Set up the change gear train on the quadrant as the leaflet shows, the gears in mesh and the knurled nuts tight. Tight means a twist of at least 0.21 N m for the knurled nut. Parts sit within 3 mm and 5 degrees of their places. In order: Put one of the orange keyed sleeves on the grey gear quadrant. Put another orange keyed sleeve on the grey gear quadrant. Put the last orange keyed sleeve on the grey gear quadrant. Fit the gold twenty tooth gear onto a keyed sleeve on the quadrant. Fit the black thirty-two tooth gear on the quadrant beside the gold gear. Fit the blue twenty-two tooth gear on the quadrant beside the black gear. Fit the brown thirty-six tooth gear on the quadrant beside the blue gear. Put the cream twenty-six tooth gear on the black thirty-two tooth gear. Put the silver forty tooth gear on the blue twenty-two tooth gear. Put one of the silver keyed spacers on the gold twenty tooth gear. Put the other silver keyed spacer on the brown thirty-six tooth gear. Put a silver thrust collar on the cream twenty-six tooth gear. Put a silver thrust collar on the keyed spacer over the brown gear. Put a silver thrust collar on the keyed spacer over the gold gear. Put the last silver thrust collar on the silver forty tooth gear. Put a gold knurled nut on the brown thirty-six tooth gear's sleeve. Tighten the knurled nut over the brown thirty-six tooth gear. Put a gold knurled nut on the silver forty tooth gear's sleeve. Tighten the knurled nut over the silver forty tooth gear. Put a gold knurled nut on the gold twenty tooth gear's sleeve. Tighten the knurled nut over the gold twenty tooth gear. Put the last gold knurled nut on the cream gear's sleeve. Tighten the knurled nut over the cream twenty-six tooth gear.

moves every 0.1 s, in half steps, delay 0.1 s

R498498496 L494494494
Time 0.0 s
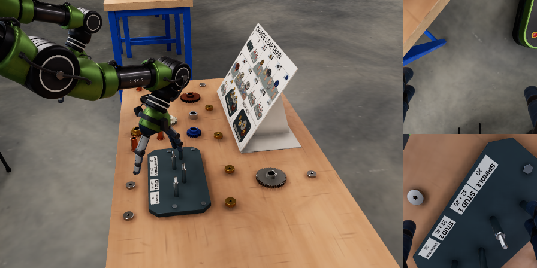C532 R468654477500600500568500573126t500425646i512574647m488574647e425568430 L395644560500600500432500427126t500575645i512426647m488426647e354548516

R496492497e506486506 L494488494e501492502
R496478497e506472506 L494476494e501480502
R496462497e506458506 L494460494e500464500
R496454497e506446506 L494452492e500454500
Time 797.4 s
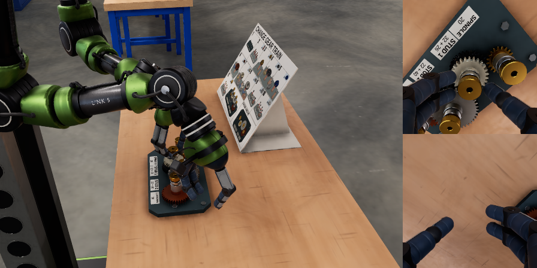C532 R501630408500600500421500561038t500472645i512527646m488527646e403586432 L479649480500600500570500572032t500525646i512476647m488476647e413588534

Lt500495500i500505500m500504500
Lt500494500i500506500m500505500
Lm500505500
Li500506500m500505500
Lt500500499i500506500m500505500
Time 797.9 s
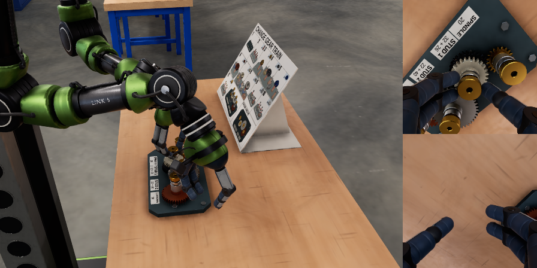C532 R501630408500600500421500561038t500472645i512527646m488527646e403586432 L479649480500600500570500572024t500521646i512480647m488480647e413588534

Li500503500m500505500
L496500502500506500500t500496499i500503499m500502499
L496500502500530500500t500490497i500506497m500504498
L496500502500558500500t500486496i500509496m500507497
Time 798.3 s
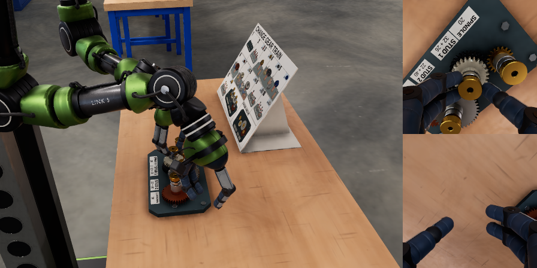C532 R501630408500600500421500561038t500472645i512527646m488527646e403586432 L479649479500600500571500571021t500521645i512483647m488483647e413588534

L496500502500580500500t500485495i500510496m500509497
L496498502500592500500
L496498502500596500500i500510496
L496498502499598498500t500487495
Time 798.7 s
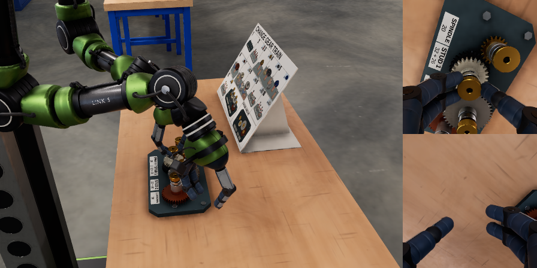C532 R501630408500600500421500561038t500472645i512527646m488527646e403586432 L479649479499600501593501536019t500520645i512483647m488484646e409588539

L496498502499598498500
L496498502497598499500
L496498502497598499500
L498498501497592499500
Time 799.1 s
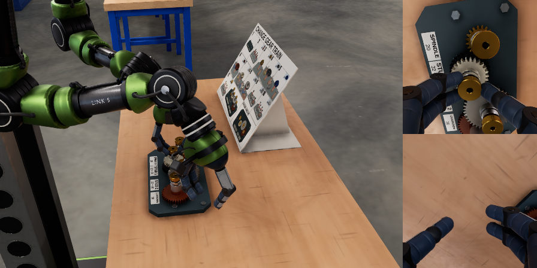C532 R501630408500600500421500561038t500472645i512527646m488527646e403586432 L479649479499600501599501484019t500520645i512484646m488484646e404587545

L497498499498568496500
hold
hold
hold
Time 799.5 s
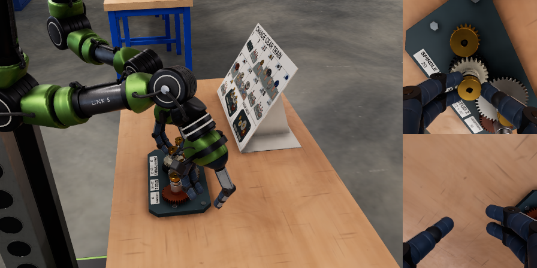C532 R501630408500600500421500561038t500472645i512527646m488527646e403586432 L479649479500600500587500451019t500520645i512484646m488484646e401587547

L498498501
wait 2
Lt500490497i500508498m500506498
Lt500497499i500503499m500502499
Lt500501500i500499500m500499500
Lt500502500i500498500m500498500
Lt500503500i500497500m500497500
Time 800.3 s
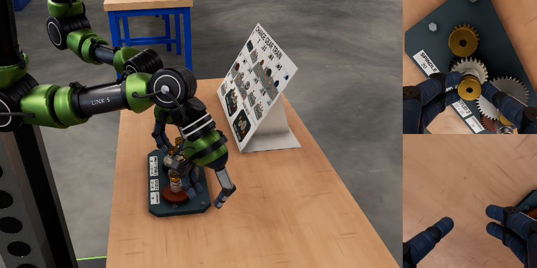C532 R501630408500600500421500561038t500472645i512527646m488527646e403586432 L479649479500600500587500450023t500522645i512481647m488482646e400587547

Lt500504500i500496500m500496500
hold
Lt500501500i500496500m500496500
L498500501500494500500m500497500
L496500502501464502500
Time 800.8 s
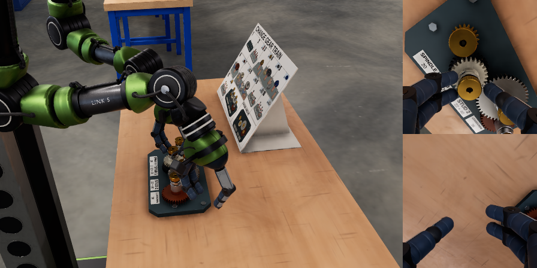C532 R501630408500600500421500561038t500472645i512527646m488527646e403586432 L479649479500600500587500450030t500525645i512477647m488478647e400587547

L496500502501428502500
L496498500500400500500m500499500
L497496499499386498500
L500496500501380497500
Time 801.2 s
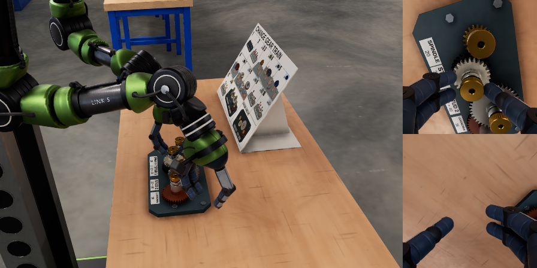C532 R501630408500600500421500561038t500472645i512527646m488527646e403586432 L478649480499600500599501484031t500525645i512476647m488476647e402587546

L502496499501378497500t500501500
L502498499502378499500
L500498500502384499500t500501500
L500498500502416499500t500499500
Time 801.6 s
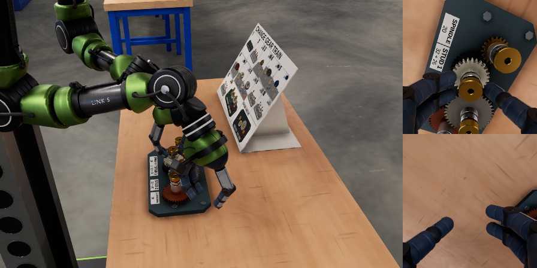C532 R501630408500600500421500561038t500472645i512527646m488527646e403586432 L478649480499600499588501548032t500526645i512476647m488476647e408588540

L500498500502450499500t500499500
L498498501
hold
hold
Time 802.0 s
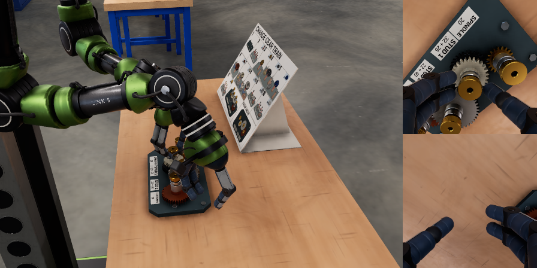C532 R501630408500600500421500561038t500472645i512527646m488527646e403586432 L479649480500600500570500571032t500525645i512476647m488476647e412588535

hold
Lt500496500i500505500m500504500
Lt500495500m500505500
Lt500495500i500505500m500505500
Lt500501500i500506500m500505500
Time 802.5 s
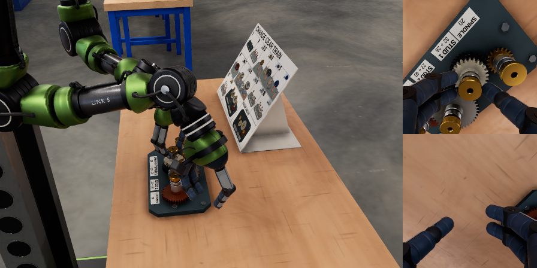C532 R501630408500600500421500561038t500472645i512527646m488527646e403586432 L479649480500600500570500572026t500522645i512479647m488479647e413588534

Lt500501500i500505500m500505500
Li500506500m500505500
L498498501500506500500t500497499i500502499m500502499
L498500501500530500500t500492498i500505498m500504498
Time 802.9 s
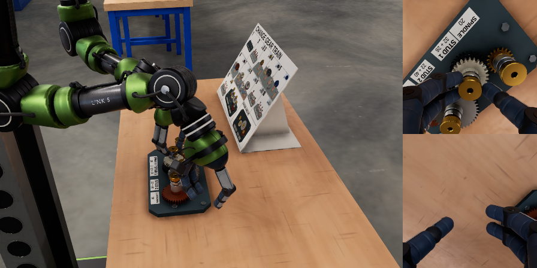C532 R501630408500600500421500561038t500472645i512527646m488527646e403586432 L478649480500600500570500572022t500523646i512484647m488483647e413588534

L498500501500558500500t500487496i500508497m500507497
L498500501500580500500t500486495i500510496m500509497
L498498501499592498500m500509497
L498498501499596498500i500510496
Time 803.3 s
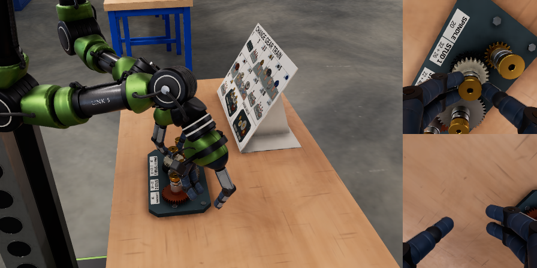C532 R501630408500600500421500561038t500472645i512527646m488527646e403586432 L479649480499600501585500553019t500521645i512485647m488484646e410588537

L496498502499596498500
L497498499499596498500
L497498499497596499500
L497498499497598499500
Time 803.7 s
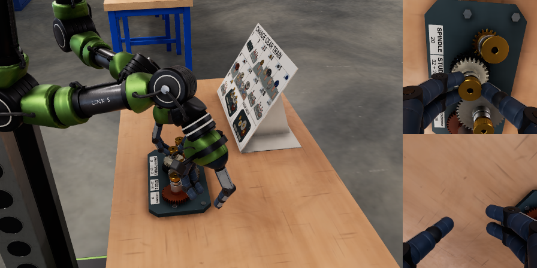C532 R501630408500600500421500561038t500472645i512527646m488527646e403586432 L479649479499600501600501503019t500521645i512485646m488484646e405587544

L498498501497592499500
L497498499499568498500
hold
L497498499499516498500
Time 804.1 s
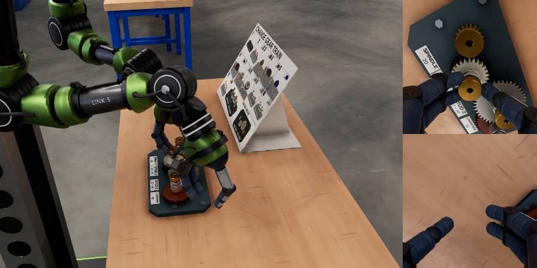C532 R501630408500600500421500561038t500472645i512527646m488527646e403586432 L479649479499600501590501456019t500521645i512485646m488484646e401587547

hold
hold
hold
Lt500491497i500507497m500507498
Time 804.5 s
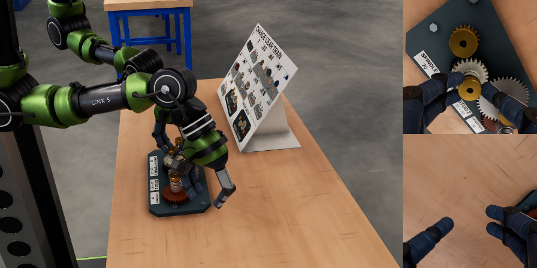C532 R501630408500600500421500561038t500472645i512527646m488527646e403586432 L479649479500600500586500450021t500522645i512484647m488483646e400587547

Lt500497499i500503499m500502499
Lt500501500i500499500m500499500
Lt500502500i500498500m500498500
Lt500503500i500497500m500497500
Lt500504500i500496500m500496500
Lt500503500
Lt500499500i500495500m500496500
L498500501500494500500t500499500
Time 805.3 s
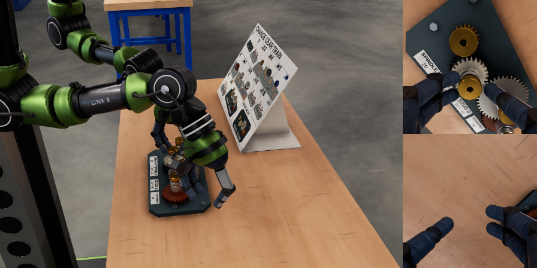C532 R501630408500600500421500561038t500472645i512527646m488527646e403586432 L479649479500600500586500450029t500526645i512480647m488479646e400587547

L498500501500464500500
L498500501500428500500
L498500501500400500500t500501500m500499500
L500498500500386500500
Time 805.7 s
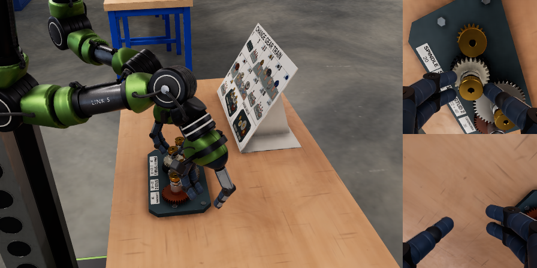C532 R501630408500600500421500561038t500472645i512527646m488527646e403586432 L478649479499600500595501470031t500524645i512476647m488477646e401587547

L502498499501380497500
L501498497501378497500
L501498497501378497500
L502498499501384497500
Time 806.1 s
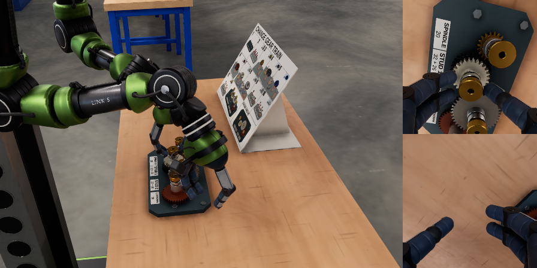C532 R501630408500600500421500561038t500472645i512527646m488527646e403586432 L479649479499600500594501533032t500525645i512476647m488476646e407588542

L500498500502414499500
hold
hold
hold
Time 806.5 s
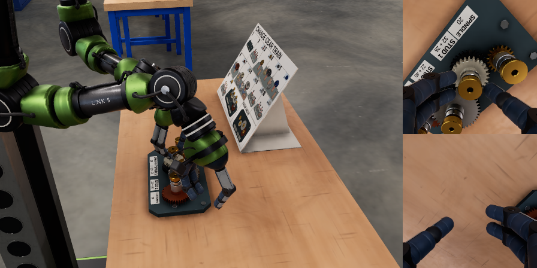C532 R501630408500600500421500561038t500472645i512527646m488527646e403586432 L479649479500600500571500570032t500525645i512476647m488476646e412588535

hold
hold
Lt500497500i500504500m500504500
Lt500496500i500505500m500505500
Li500505500
